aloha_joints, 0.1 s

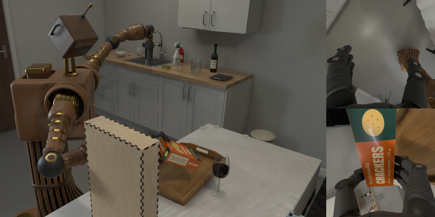R joints -11 71 139 -151 47 49, 540 -305 942, 86 20 -46, -46 -7 -89, 53, tips 0 -38 145, 23 32 147, 0 32 147, -23 32 146. L joints -34 136 37 144 -98 56, 509 686 1180, 0 0 -100, 0 -100 0, 126, tips 0 76 145, 23 -74 147, 0 -74 147, -23 -74 147. Torso joints 630. Camera 406 -1531 1618, 9 93 -36, 100 -9 3
[-0.590, 2.378, 0.648, 2.521, -1.711, 0.978, 1.00, 0.000, 0.076, 0.145, 0.023, -0.074, 0.147, 0.000, -0.074, 0.147, -0.023, -0.074, 0.147, -0.185, 1.232, 2.420, -2.644, 0.813, 0.849, 0.42, 0.000, -0.038, 0.145, 0.023, 0.032, 0.147, 0.000, 0.032, 0.147, -0.023, 0.032, 0.146, 0.630]

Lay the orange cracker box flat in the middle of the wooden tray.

[-0.590, 2.378, 0.648, 2.521, -1.711, 0.977, 1.00, 0.000, 0.076, 0.145, 0.023, -0.074, 0.147, 0.000, -0.074, 0.147, -0.023, -0.074, 0.147, -0.184, 1.096, 2.393, -2.518, 0.698, 0.544, 0.30, 0.000, -0.025, 0.142, 0.023, 0.025, 0.145, 0.000, 0.025, 0.145, -0.023, 0.025, 0.145, 0.630]
